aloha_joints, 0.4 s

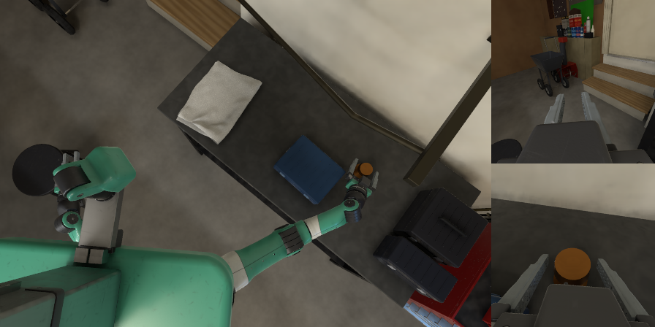R joints 63 43 47 38 -46 -48, 388 -717 40, 72 -42 -56, -51 -86 0, 80. L joints 45 -20 137 39 -49 -35, 335 372 129, 94 27 -22, 28 -96 0, 28. Torso joints 253. Base. Camera 166 -278 1139, 18 2 -98, 8 -100 -1
[0.786, -0.352, 2.389, 0.680, -0.850, -0.613, 0.35, 1.096, 0.754, 0.827, 0.671, -0.804, -0.841, 1.00, 0.253, 0.000, 0.000, 0.000]

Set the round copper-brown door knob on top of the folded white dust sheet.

[0.784, -0.352, 2.389, 0.678, -0.849, -0.611, 0.35, 1.084, 0.825, 0.654, 0.712, -0.725, -0.912, 0.50, 0.253, 0.000, 0.000, 0.000]
